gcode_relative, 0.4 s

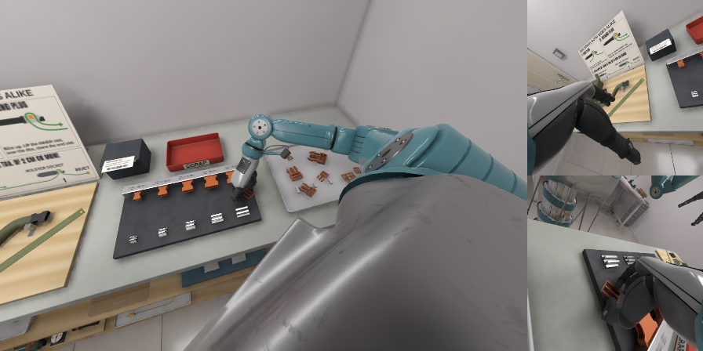R 377 -271 11, 1 0 -100, -3 100 0, 12, tips 17 28 106, 17 66 107, 6 44 68. L 462 226 227, 0 0 -100, -100 0 0, 96, tips 15 12 123, 21 -106 124, 4 -106 125. Base. Head -49 52. Camera 110 -57 528, 41 -47 -78, -75 -66 0

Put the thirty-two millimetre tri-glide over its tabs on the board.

T1 G91 G1 X-0.2 Y-0.1 Z11.4 A0.0 B0.0 C0.0 S9.8
T1 M100 (thumb) 0.0 -1.0 -0.6
T1 M100 (middle) 0.0 0.0 1.4
